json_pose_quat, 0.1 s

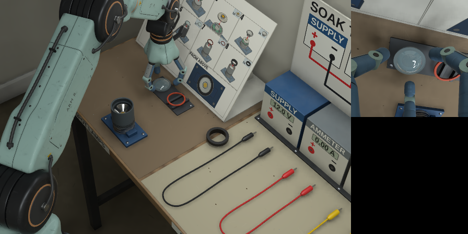R 579 -170 35, 0 0 -100, -88 -47 0, 64, tips 0 -40 147, 34 19 146, -35 20 147. Base. Camera -595 -373 1169, 67 9 -73, 14 -99 0
{"arm": {"position": [0.579, -0.170, 0.035], "rotation": [0.001, -0.857, 0.516, 0.002], "gripper": 0.064, "thumb": [0.000, -0.040, 0.147], "index": [0.034, 0.019, 0.146], "middle": [-0.035, 0.020, 0.147]}, "base": [0.000, 0.000, 0.000]}

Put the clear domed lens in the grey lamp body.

{"arm": {"position": [0.579, -0.169, 0.026], "rotation": [0.001, -0.857, 0.516, 0.001], "thumb": [0.000, -0.040, 0.146]}}
